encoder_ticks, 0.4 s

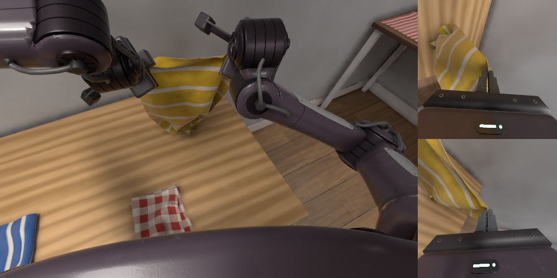R joints 53 30 -58 123 63 -108 -64, 552 -108 1177, 78 -1 -62, 55 -45 70, 2. L joints 120 38 -106 123 -73 -31 110, 552 117 1155, 79 0 -62, 55 46 70, 3. Torso joints 777. Base. Head -6 57. Camera 125 -7 1474, 54 -5 -84, -10 -100 0
2649,2384,1388,3447,2765,821,1323,2,3412,2485,841,3449,1212,1699,3298,3,777,0,0,2048,1984,2699

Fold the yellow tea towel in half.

2643,2387,1384,3450,2767,828,1325,0,3409,2484,836,3451,1215,1692,3300,6,819,0,0,2048,1984,2699
